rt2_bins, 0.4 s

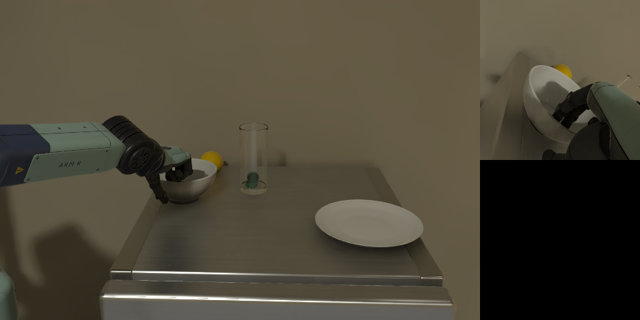R 135 411 50, -18 31 -93, -47 81 36, 33, tips 15 23 124, 24 70 125, 6 71 125, -10 40 66, -22 39 60. Camera 948 -120 449, -70 63 -33, 67 74 -1

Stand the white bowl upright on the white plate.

0 127 128 128 128 128 128 174 128 130 129 128 126 128 128 127 128 128 128 128 128 128 128
